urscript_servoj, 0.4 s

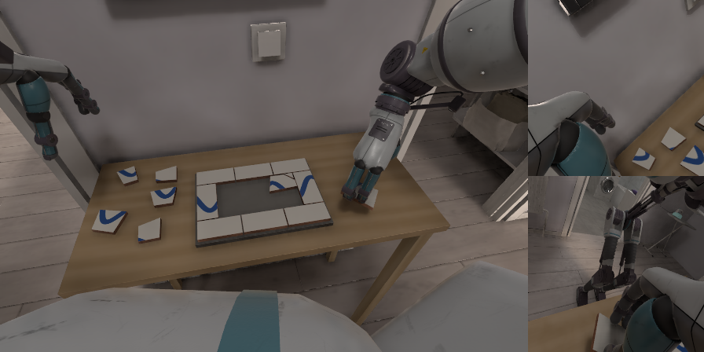R joints -17 128 17 100 -34 74 47, 566 -414 73, 0 -1 -100, -79 62 -1, 32, tips 21 34 152, 30 85 154, 6 89 154. L joints 90 55 -43 141 56 -105 66, 572 185 224, 0 0 -100, -100 0 0, 119, tips 21 14 152, 30 -130 154, 6 -130 154. Torso joints 380. Camera 153 -208 525, 70 4 -71, 4 -100 -1
servoj([-0.2957, 2.2371, 0.3042, 1.7507, -0.5944, 1.2920, 0.8219]) # right
rq_move(186) # right
set_thumb([0.021, 0.034, 0.152]) # right
set_index([0.030, 0.085, 0.154]) # right
set_middle([0.006, 0.089, 0.154]) # right
servoj([1.5629, 0.9540, -0.7494, 2.4547, 0.9832, -1.8317, 1.1473]) # left
rq_move(0) # left
set_thumb([0.021, 0.014, 0.152]) # left
set_index([0.030, -0.130, 0.154]) # left
set_middle([0.006, -0.130, 0.154]) # left
set_torso([0.380])

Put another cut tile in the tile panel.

servoj([-0.2264, 2.2109, 0.2529, 1.8740, -0.4093, 0.9094, 1.2653]) # right
rq_move(217) # right
set_thumb([0.023, 0.043, 0.150]) # right
set_index([0.029, 0.079, 0.153]) # right
set_middle([0.006, 0.086, 0.153]) # right
servoj([1.5625, 0.9542, -0.7495, 2.4537, 0.9830, -1.8305, 1.1463]) # left
